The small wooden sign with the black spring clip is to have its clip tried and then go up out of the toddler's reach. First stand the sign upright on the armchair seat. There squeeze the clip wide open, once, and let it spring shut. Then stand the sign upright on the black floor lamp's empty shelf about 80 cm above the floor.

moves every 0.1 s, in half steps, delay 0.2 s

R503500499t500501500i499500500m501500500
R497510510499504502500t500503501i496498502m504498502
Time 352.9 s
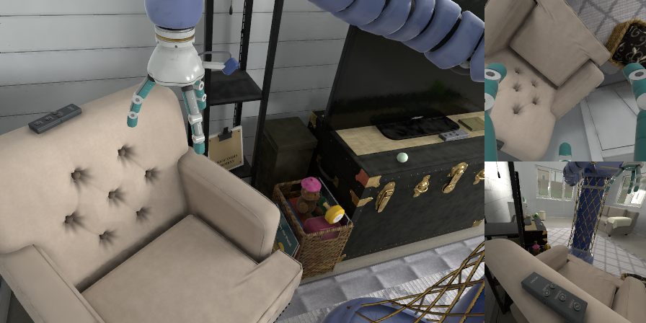C540 R481592388500600500455500411142t500418647i571541647m429541647e537530420

R490526526500512504500t500507502i491495503m509495503
R479550552498522508500t500504501i495497502m505497502
R469570576499530511500t500512503i484490504m516490504
R463584593497536514500t500501498i501501497m499501497
R462590601498540517500t500498498i504502497m496502497
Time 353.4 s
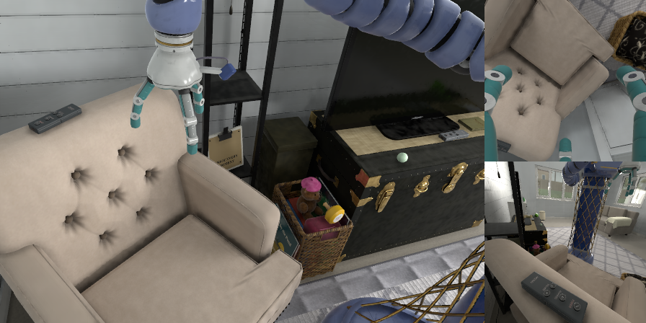C540 R478598394497600500447498415129t500426649i562536650m438536650e538535425

R464594605498542517500t500505500i495497500m505497500
R468594607498542517500t500502499i500500498m500500498
R477582593497536514500t500503499
R485562568498528513500t500504500i499500500m501500500
R491542547500520509500t500511501i490494502m510494502
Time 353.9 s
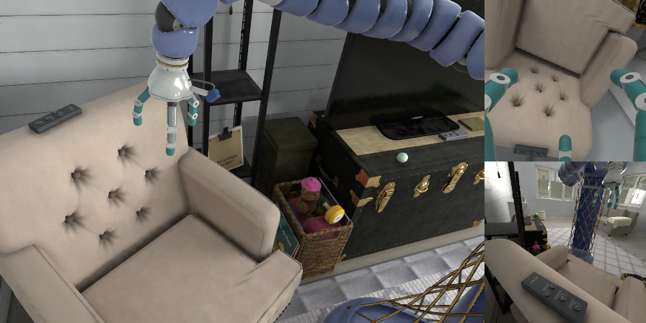C540 R470616415487599501426491433122t500430647i560534648m440534648e541546439

R495530533499514506500t500499500i499500500m501500500
R497528530500512504500t500495499i503502498m497502498e510504520
R497528530499512506500e508510520
R496528531499512506500t500499499i503501499m497501499
R498524523500510504500t500505500i497498500m503498500
